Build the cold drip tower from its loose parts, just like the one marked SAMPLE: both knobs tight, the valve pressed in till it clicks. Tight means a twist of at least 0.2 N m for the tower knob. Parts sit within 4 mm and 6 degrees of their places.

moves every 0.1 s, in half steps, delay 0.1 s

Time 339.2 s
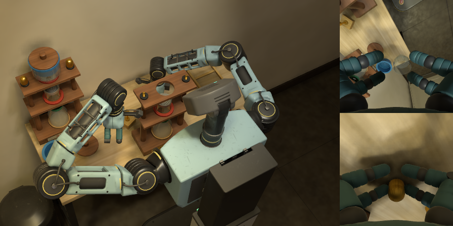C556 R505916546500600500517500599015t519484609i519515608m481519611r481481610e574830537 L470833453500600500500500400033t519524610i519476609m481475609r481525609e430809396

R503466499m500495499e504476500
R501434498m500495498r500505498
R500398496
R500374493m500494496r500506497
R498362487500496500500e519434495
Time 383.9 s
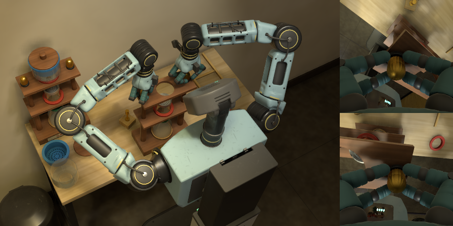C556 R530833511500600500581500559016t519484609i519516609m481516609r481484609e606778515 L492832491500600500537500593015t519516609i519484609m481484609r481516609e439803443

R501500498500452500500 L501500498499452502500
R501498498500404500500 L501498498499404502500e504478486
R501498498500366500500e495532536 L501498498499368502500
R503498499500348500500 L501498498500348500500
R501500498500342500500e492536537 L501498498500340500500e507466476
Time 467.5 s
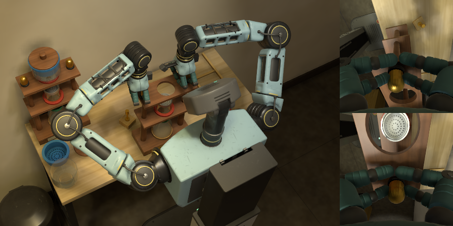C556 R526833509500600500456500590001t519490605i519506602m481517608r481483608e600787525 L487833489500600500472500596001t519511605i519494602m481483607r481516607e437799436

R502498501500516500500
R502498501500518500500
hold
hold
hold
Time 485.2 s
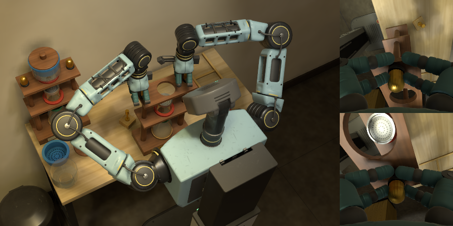C556 R525833510500600500488500599001t519490605i519506602m481517608r481483608e601785523 L487833489500600500472500596013t519516607i519487606m481482608r481518608e437799436

Lm500491503r500510503
Lm500496501r500505501
Lr500501500
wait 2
L504500498500498500500
L505500496500478500500
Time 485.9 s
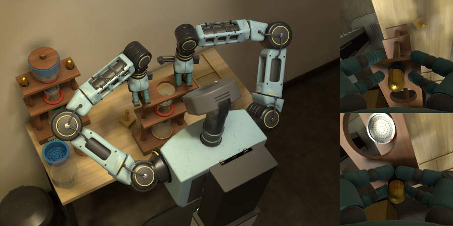C556 R525833510500600500488500599001t519490605i519506602m481517608r481483608e601785523 L487833489500600500472500596036t519526610i519474610m481474610r481526610e437799436

L508498493500456500500
L510498492500436500500e506482490
L512498491500430500500
L511498493500444500500
hold
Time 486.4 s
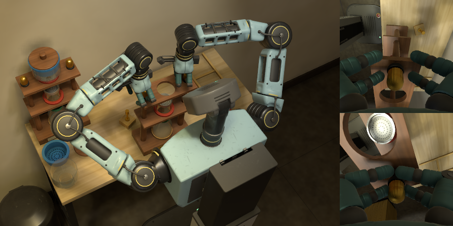C556 R525833510500600500488500599001t519490605i519506602m481517608r481483608e601785523 L489833488500600500443500582036t519526610i519474610m481474610r481526610e437797435

hold
hold
hold
hold
Lt500497499i500504499m500504499r500496499
L504500498t500489499i500511499m500511499r500489499
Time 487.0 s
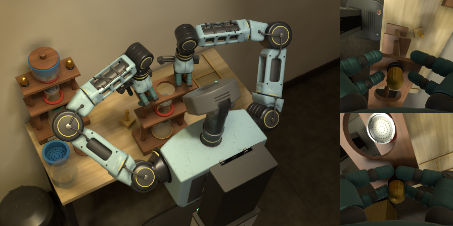C556 R525833510500600500488500599001t519490605i519506602m481517608r481483608e601785523 L489833488500600500435500576036t519526610i519474610m481474610r481526610e438796434

hold
Lt500494499i500506499m500506499r500494499
Lt500499497i500504496m500505496r500496496
Lt500495494i500510491m500513490r500488490
Lt500491491i500516486m500519483r500481484
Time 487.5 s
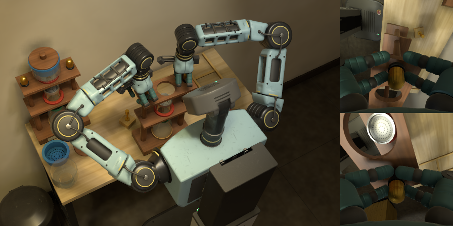C556 R525833510500600500488500599001t519490605i519506602m481517608r481483608e601785523 L489833488500600500435500576015t519516607i519485607m481482609r481518609e438796434

L503498499t500491492i500514488m500520482r500480483
Lt500493493i500508495
Lt500497495i500501500m500518485r500483485
Lt500499497i500498503m500516487r500485488
Lt500500498i500496504m500514489r500486490
Lt500501498i500496503m500513490r500488490
Lm500512491r500488491
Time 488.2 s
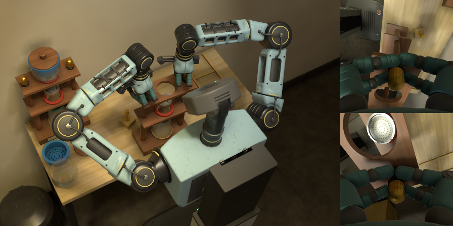C556 R525833510500600500489500599001t519490605i519506602m481517608r481483608e601785523 L489833488500600500435500576000t519510605i519496601m481483608r481517608e438796434

L503496499500502500500t500500498
L503496499500512500500t500498497i500500499m500513490r500487490
L502496501500522500500i500502498m500515489r500486489
L501498503500530500500t500497496m500515488
L498498503500536500500t500498497r500485489
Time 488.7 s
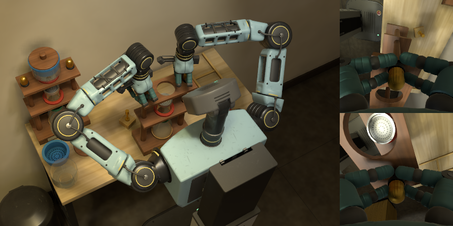C556 R525833510500600500489500599001t519490605i519506602m481517608r481483608e601785523 L489833488500600500439501579001t519511606i519494602m481482608r481517608e438797435

L500498504502538501500i500500501m500515489r500486489
L500498504502538501500e500504507
L502498504502538501500i500499501m500514490r500487490
L502498504500536500500m500513490
L505498503500528500500t500499498i500499500r500487491
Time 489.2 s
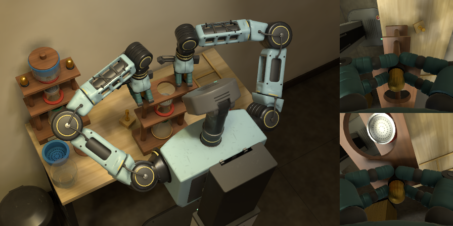C556 R525833511500600500488500599001t519490605i519506602m481517608r481483608e601785523 L488833489500600500459500591000t519511605i519495602m481483608r481517608e437798436

Lm500512491
L506496501t500500498r500488491
hold
hold
Lt500498498m500513491r500487491
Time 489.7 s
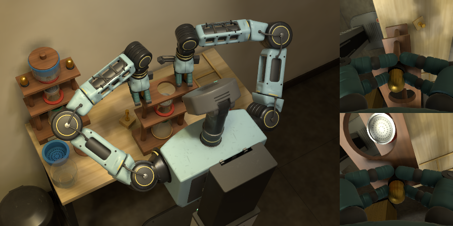C556 R526833511500600500488500599001t519490605i519506602m481517608r481483608e601785523 L488833489500600500469500595002t519512606i519494602m481483608r481517608e437799436

Lt500498497i500501499m500513490r500486490
Lt500498497m500514490
Lm500513490
Lr500487490
Li500500501
Li500499501m500513491
Lr500487491
hold
Lm500512491r500488491
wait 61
Rt500500498m500488491r500512491 Lt500499498
Rt500497501i500504503m500492495r500508495 Lt500503500i500496503m500508495r500492495
Rt500490504i500513507m500502500r500498500 Lt500510504i500487507m500498501r500502501
Rt500485506i500519508m500509503r500491503 Lt500514505i500481508m500491503r500509503
Ri500517506m500509503r500490503 Lt500512505i500483507m500490504r500511504
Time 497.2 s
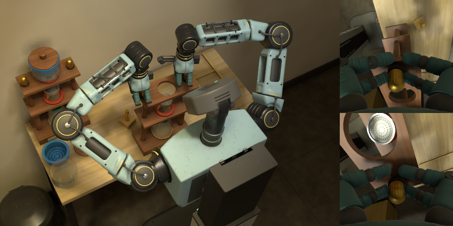C556 R526833510500600500489500599014t519483608i519513607m481519609r481482608e601785523 L488833489500600500470500595014t519517608i519487606m481482608r481518608e437799437

Rm500508503r500491503 L503500499m500490503r500510503
Rt500497500i500505501m500504501r500496501 Lm500495501r500505501
Rm500501500 Lt500501500m500499500r500501500
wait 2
R501494498 L501496498
R501474498 L501476498
